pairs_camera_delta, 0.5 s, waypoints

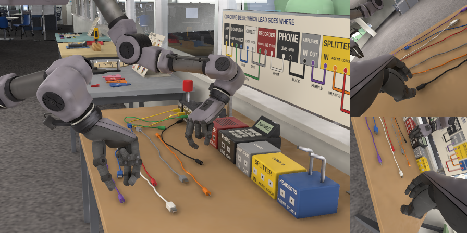R -114 134 903, 21 98 -5, 69 -11 72, 29, tips 15 25 124, 22 69 125, 5 69 126, -11 40 67, -27 38 59. L 77 79 1331, 3 96 27, 86 -16 48, 29, tips 15 -25 125, 22 -69 126, 5 -69 125, -11 -40 66, -27 -38 59. Base. Camera 1291, 0 -97 -26

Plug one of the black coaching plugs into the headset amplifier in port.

R: position x=+1 y=+0 z=+0 grip=-1 thumb thumb_x=+0 thumb_y=+1 thumb_z=+0 index index_x=+0 index_y=+0 index_z=+0 ring ring_x=+0 ring_y=+0 ring_z=+1 little little_x=+0 little_y=+0 little_z=+0 | L: position x=-4 y=+36 z=+14 rotation rx=+0.0 ry=+2.8 rz=+0.9 grip=-18 thumb thumb_x=+1 thumb_y=-14 thumb_z=-3 index index_x=+0 index_y=+10 index_z=-2 middle middle_x=+0 middle_y=+8 middle_z=-2 ring ring_x=+0 ring_y=+0 ring_z=-1 little little_x=+0 little_y=+0 little_z=-2 | base forward=+0 left=+0 turn_left=+0.0
